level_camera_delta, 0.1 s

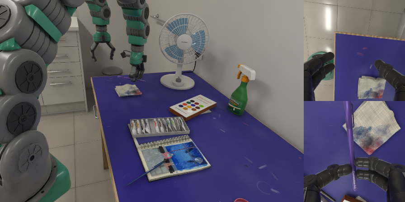R -50 399 887, -1 100 -1, 33 2 94, 3, tips 0 -12 129, 12 8 130, -12 9 130. L -254 366 1101, 0 100 0, 92 0 39, 76, tips 0 47 145, 12 -46 146, -12 -46 146. Camera 498, 3 50 87, 100 -7 0

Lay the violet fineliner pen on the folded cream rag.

R485513545501503500497t500503499i500497498m500498499 L500500500500500500501t500500500i500500500m500500500
